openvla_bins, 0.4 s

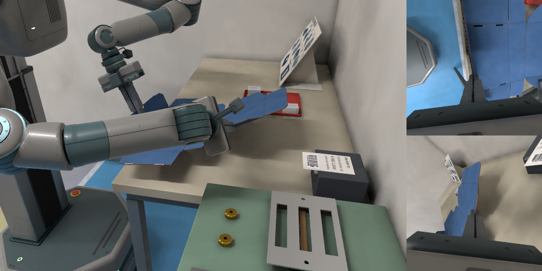R 69 -22 883, 36 0 93, 30 95 -12, 2. L -192 -54 1038, 39 87 29, 90 -30 -33, 3. Base. Camera 1313, -1 -87 -50

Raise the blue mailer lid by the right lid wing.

114 132 127 129 149 96 0 127 142 131 144 131 125 0 128 128 128
